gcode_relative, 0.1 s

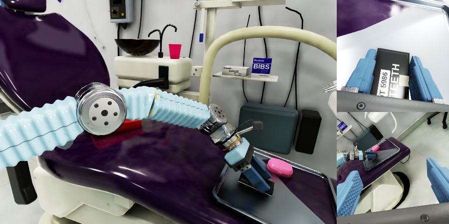R 336 -358 780, 84 48 -24, 37 -84 -39, 94. L 801 219 493, 51 -53 -67, -71 -70 1, 48. Camera 390 -187 856, 29 91 -31, 95 -30 2

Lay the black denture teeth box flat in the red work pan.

T2 G91 G1 X-0.5 Y0.2 Z7.2 A0.0 B0.0 C0.0 S36.4
